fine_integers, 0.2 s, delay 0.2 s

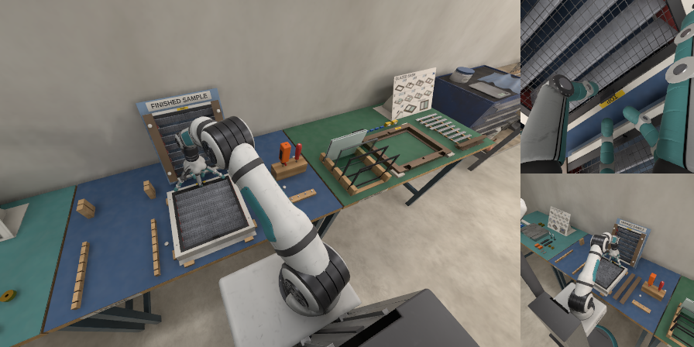R 681 196 89, -3 4 -100, 100 -4 -3, 48, tips 0 -32 146, 112 -36 130, 19 26 146, -18 25 146, -112 -37 129. Base. Camera 14 157 845, 59 -26 -77, -40 -92 0
68083,19572,8915,-22286,-21428,-32,4773,0,-3246,14626,11241,-3636,12965,1864,2566,14602,-1843,2544,14631,-11247,-3651,12894,0,0,0

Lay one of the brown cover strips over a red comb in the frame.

65972,16721,10572,-24452,-19159,45,5431,0,-3515,14627,11325,-3682,12878,2052,2886,14606,-2068,2817,14634,-11218,-3679,12924,10,19,0
